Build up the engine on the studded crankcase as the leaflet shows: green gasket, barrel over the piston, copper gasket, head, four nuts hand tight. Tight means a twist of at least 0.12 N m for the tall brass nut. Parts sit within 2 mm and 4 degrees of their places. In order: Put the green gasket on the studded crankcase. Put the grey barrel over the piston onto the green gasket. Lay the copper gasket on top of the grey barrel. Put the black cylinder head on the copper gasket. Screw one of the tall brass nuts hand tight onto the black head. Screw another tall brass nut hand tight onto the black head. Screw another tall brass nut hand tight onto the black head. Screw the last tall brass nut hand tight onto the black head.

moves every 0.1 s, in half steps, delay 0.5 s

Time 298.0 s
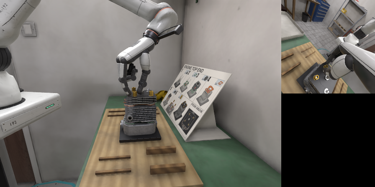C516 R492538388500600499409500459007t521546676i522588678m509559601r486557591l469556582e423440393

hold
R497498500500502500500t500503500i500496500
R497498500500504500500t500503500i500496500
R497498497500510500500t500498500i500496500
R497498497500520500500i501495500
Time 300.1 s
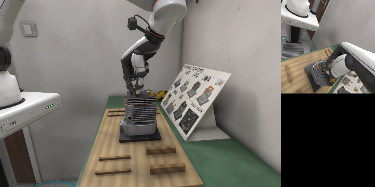C516 R492538388500600499449501586000t520551676i523579678m509561593r486558583l470558575e417435376

R500496497500502497500
hold
Rt508524492i504477491
Rt502508498i501492498
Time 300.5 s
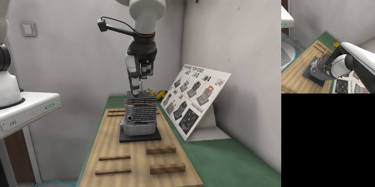C516 R492538388499600499495501600000t518551676i523579678m509564590r486560580l469559572e408429375

Rt500499500i500501500
R499498498499496498500t500499500
R499498498499488498500t500498499i500501499
R499498498500460500500t501498500i500501500
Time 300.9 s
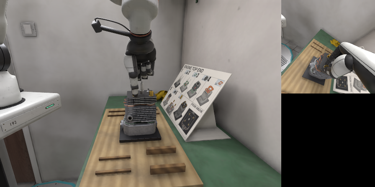C516 R492538388500600499498501600000t518551676i523580678m509565589r486560579l469560572e407429375

R499498498500430500500t501494500i499506499m500499502r500499502l500499502
R500500500500416500500t502495501i499507500m500501505r500496504
R497500500498422501500t502497501i498507500m500499507r500498509l501497507
R496500498498452501500t502499501i499503501m500498511r500499506l502496506
R497500500498480501500r500500504l501498507
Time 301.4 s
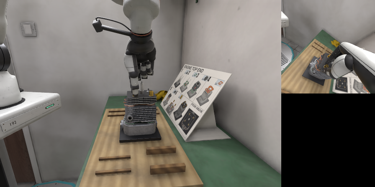C516 R492538388501600499485501599004t518548675i523583678m509564589r486560579l469560572e410430375

Rt501500500m499501505r500500503l501499506
Rm499500503l500501504
Rm500500503r500500503l500500503
Rr500500503
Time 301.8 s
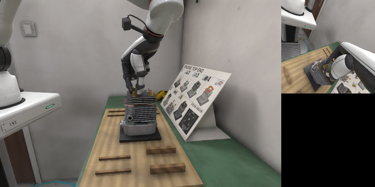C516 R492538388501600500438501578012t520544677i521591678m509563597r486558587l469556578e420437378

R497498500500514500500m500500502r500500503
R497498500500538500500r500500503
R497498497500540500500l501500500
R497498497502520499500
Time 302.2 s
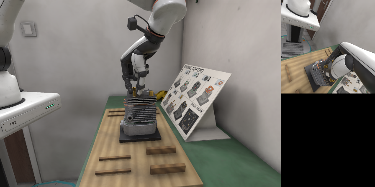C516 R492538388501600499436501577011t521544677i522590679m509562603r486558590l470556583e421438378

R499498498502506499500
hold
hold
Rt501505500i501493500
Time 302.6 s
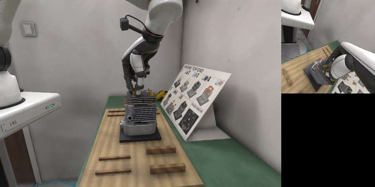C516 R492538388500600499451501587011t521544677i522590679m509562605r486557593l469556584e419436377

hold
R497498500500502500500i501493499
R497498500500504500500t500504500i501493499
R497498500500510500500t500504500
R499498498500518500500t500500499i500499500
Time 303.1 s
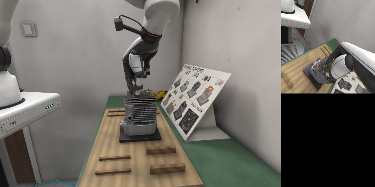C516 R492538388500600499455501590010t521545677i522589679m509562605r486557594l470556585e417435376

R499498498502534499500t501512496i502488496m500500498r500500498l500500498
R499498498502548499500t503524491i504476490m500499495r500500496l500500496
R497498497499554498500t504532487i506469485r500500496l501500496
R499496498499556498500t505531488m500500495r500500496l501501496
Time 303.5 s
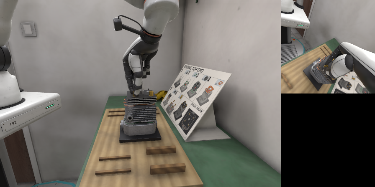C516 R492538388500600499458501591002t522549677i523582678m509562605r486557594l470556585e417435376

R499496498500556497500t507531488i506469486m500500495r500500496l501501496
R500496497500552497500i506470487r500500496
R500496497500532497500t510532488m500500496r499501496l500501497
Rt508529489m500500496r499501496l500501497
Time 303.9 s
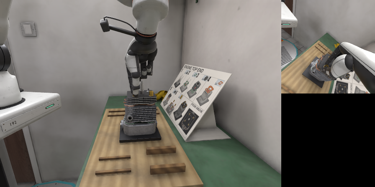C516 R492538388500600499485501599000t520551676i523580678m509562602r486557591l470556582e412431375

hold
Ri505473488m500500496r500501496l500501497
R500498497t507522492i504479491r500501498
Rt502508498i501492497m500501500r500500501l501500500
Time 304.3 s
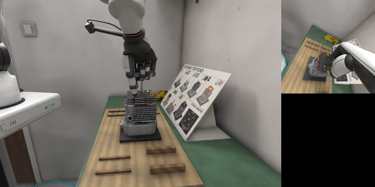C516 R492538388500600499523501597000t516554675i524575676m509562597r486557586l470557577e402425376

Rt501500500i499500500m500500502l500499502
R500498497500496500500t500499500i499500500
R500500497500486500500t501499499i500500499l500500501
R502500499500448500500t501499500i500500499m500500501
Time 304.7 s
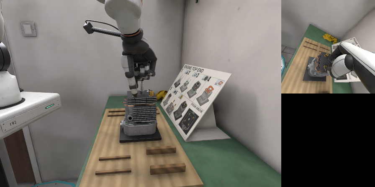C516 R492538388500600499525501597000t515554675i524576677m509562592r486559581l470558573e400425376

R500498500499410498500t502496500i499504499m500500502r500500502l501500501
R500500500500390500500t505494501i499508500m500499506r500499503l501498505
R497500500500384503500t506493501i498509500m500499507l500498506
R496502498498384504500t505496501m500500507r500500503l500499505
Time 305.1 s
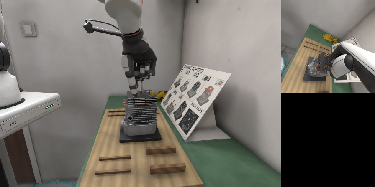C516 R492538388500600499523501597000t514551675i523579678m509562594r486558583l469557575e400425376

R496502498497386503500i499503501m500500503r500500503l500500504
R499502498497390503500t501501500i500500501m499500503
R499500498497394503500t500501500m499500503r500500503l501500502
R499498498497434503500r500500503l501500502
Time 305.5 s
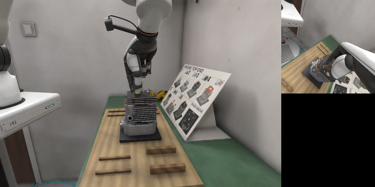C516 R492538388502600500459501591007t518546676i523585677m509562598r486557586l470556578e413432376

R497498500498476501500r500500503
Rr500500503
hold
R497498500498506501500
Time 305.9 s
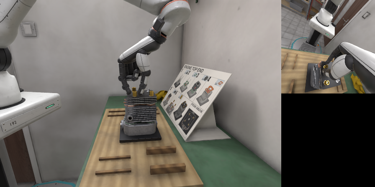C516 R492538388501600500402501521011t522543676i522590678m509561604r486557590l469556583e426442385

R499498498500540500500
R499498496500574500500
R499498496500592500500
R499498498502594499500
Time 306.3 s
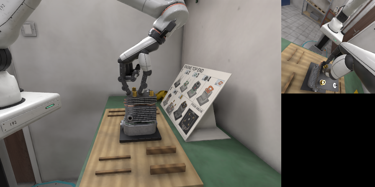C516 R492538388501600500401501511011t521544677i522589678m509561605r486557593l470556585e426443387

R499498498503596497500
R497496497503588497500
R497496497503554497500
R497496497502520499500
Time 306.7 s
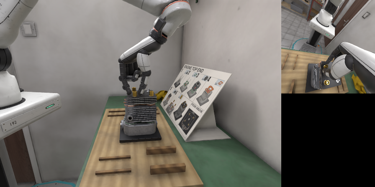C516 R492538388500600498416501554011t521544677i522589678m509561605r486557594l470556585e425441381

hold
hold
Rt500503500i500496500
R497498500502500499500t500505500i500494500
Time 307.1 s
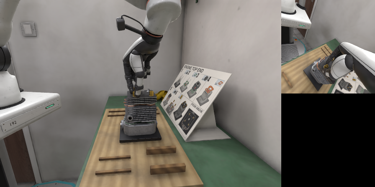C516 R492538388500600499459501591011t521544677i522589678m509561605r486557594l470556585e418435376

R499498498502502499500i500494500
R499498498502504499500t500504500i501494500
R499498498500510500500t500504500i501494500
R499498498500518500500t500504500i500499499
